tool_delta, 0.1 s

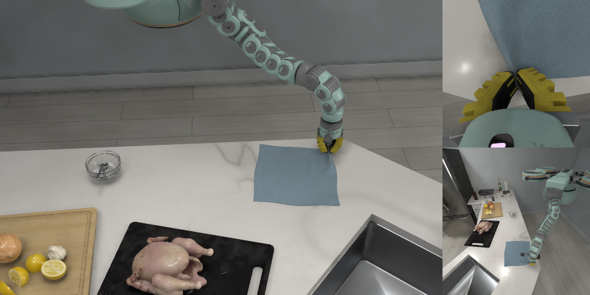R 309 1260 1381, 1 100 -3, -99 1 11, 1. Camera 1279, -2 67 74, 100 3 0

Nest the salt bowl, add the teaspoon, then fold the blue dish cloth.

R499514466501499500501
